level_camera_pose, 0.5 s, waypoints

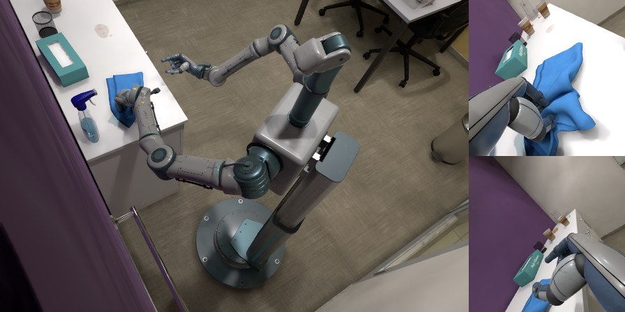R -119 1158 1064, -92 6 -39, -40 -9 91, 23, tips 16 19 122, 15 76 123, 6 36 86, -9 31 79, -18 32 70. L -256 1256 901, 0 100 2, 73 1 -69, 5, tips 16 -40 120, 21 -60 122, 4 -60 122, -13 -56 120, -28 -57 108. Camera 2075, 13 87 48, 99 -15 0
R470789516408506461460491591023t500500500i500500500m500500500r500500500l500500500 L436814475500600502573501431005t500500500i500500500m500500500r500500500l500500500

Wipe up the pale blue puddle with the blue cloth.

R470790516408506460460491591022r500500499 L422815465500600501583501444000t502485493i499512496m500505498r500501500
